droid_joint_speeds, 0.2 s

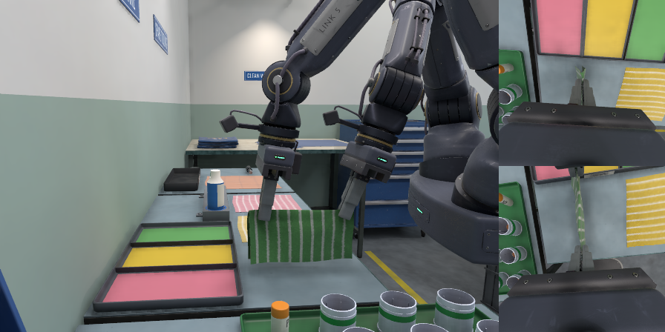R joints -62 58 0 96 -42 36 78, 333 211 106, 33 11 -94, 30 -95 0, 2. L joints -14 32 -23 108 -19 32 28, 472 252 105, 15 5 -99, 30 -95 0, 2. Torso joints 531. Base. Camera 354 868 291, 23 -96 -16, -97 -23 0

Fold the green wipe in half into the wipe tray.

[0.02, -0.13, 0.06, -0.02, 0.07, 0.15, -0.11, 1.00, -0.06, -0.14, 0.00, -0.05, 0.00, 0.20, -0.02, 0.97, 0.000, 0.000, 0.000, 0.00]
